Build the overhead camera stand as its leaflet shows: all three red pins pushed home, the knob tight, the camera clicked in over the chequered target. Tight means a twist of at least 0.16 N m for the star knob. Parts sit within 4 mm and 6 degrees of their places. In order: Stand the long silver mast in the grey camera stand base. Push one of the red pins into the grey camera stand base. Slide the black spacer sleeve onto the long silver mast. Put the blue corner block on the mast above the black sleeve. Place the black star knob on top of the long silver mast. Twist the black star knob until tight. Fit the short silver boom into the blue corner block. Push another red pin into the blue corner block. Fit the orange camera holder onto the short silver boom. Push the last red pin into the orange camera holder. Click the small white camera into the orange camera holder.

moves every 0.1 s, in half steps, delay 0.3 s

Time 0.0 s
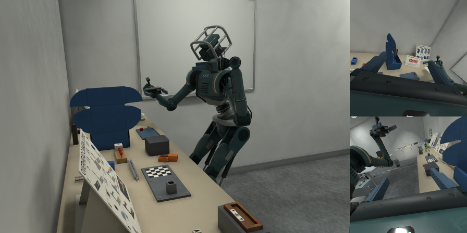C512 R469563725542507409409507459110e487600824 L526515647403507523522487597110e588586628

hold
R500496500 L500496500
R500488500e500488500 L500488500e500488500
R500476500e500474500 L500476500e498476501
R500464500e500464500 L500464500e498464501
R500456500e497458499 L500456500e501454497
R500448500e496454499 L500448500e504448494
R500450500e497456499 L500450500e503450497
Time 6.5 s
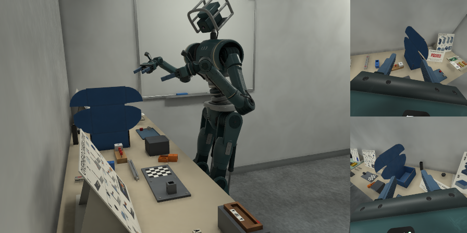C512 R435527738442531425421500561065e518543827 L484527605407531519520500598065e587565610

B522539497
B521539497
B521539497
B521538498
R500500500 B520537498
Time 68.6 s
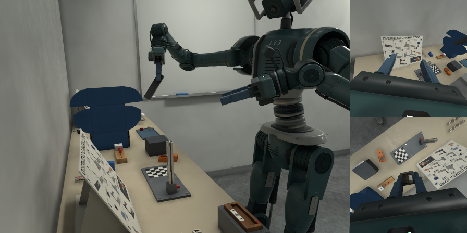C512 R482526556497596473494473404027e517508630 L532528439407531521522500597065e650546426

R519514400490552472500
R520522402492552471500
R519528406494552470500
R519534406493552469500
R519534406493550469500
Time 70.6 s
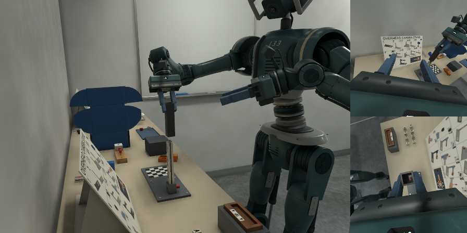C512 R494547497516586452405501469027e510523590 L532528439407531521522500597065e650546426

R498510501
R500514500
R500516500
R500516500
R500516500
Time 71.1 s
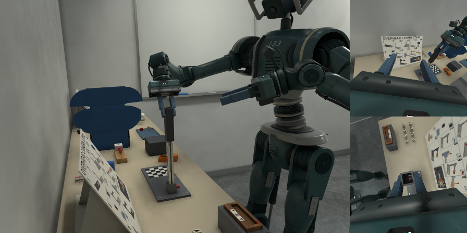C512 R493552499515586452405501470027e511525592 L532528439407531521522500597065e650546426

R500520500
R500522500
hold
hold
R500516500
R500508500
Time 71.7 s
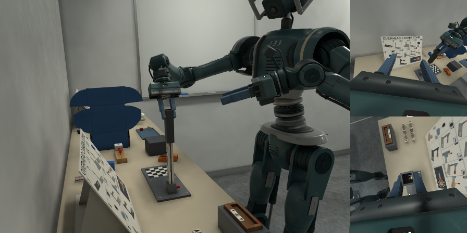C512 R494554499515586452404500470027e511526592 L532528439407531521522501597065e650546426

R500502500
R500498500
R500496500
hold
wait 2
R501502497
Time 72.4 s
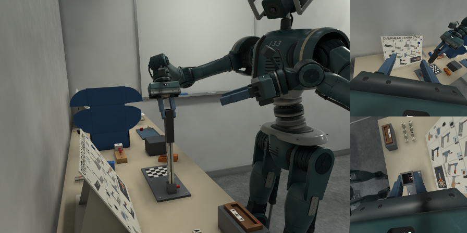C512 R493553499515587452404501470027e511526592 L532528439407531521522500597065e650546426

R502504495502502499500
R502510495
R501514497
hold
hold
hold
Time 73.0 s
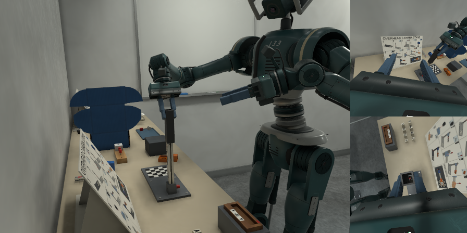C512 R494554498515587453404501471027e511526591 L532528439407531521522500597065e650546426

R500508500
R500500500
R500494500
R500490500
R500490500
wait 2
